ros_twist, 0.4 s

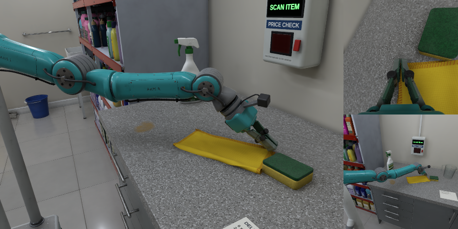R 1062 -634 939, 56 -44 -71, -80 -50 -33, 1. Camera 584 -1114 1298, 35 86 -38, 91 -40 -6

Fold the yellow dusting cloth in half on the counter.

twist: {linear: {x: -0.001, y: -0.012, z: -0.012}, angular: {x: -0.01, y: -0.03, z: 0.00}}
gripper: {position: 0.014}
